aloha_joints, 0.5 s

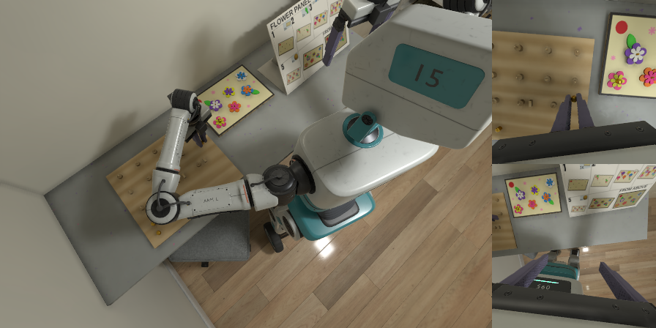R joints 140 25 -81 90 140 -115 81, 290 -92 374, 0 0 -100, 0 -100 0, 128. L joints 78 79 -65 116 -86 103 -115, 371 381 69, -1 0 -100, 47 -88 0, 14. Torso joints 384. Base. Camera -86 390 930, 33 -13 -94, -43 -90 -2
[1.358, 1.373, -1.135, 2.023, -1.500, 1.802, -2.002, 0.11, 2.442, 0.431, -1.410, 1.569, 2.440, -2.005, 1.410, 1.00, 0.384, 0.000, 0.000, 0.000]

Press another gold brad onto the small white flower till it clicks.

[1.451, 0.959, -1.216, 1.708, -1.604, 1.835, -2.098, 0.06, 2.442, 0.431, -1.410, 1.565, 2.441, -2.008, 1.408, 1.00, 0.383, 0.000, 0.000, 0.000]
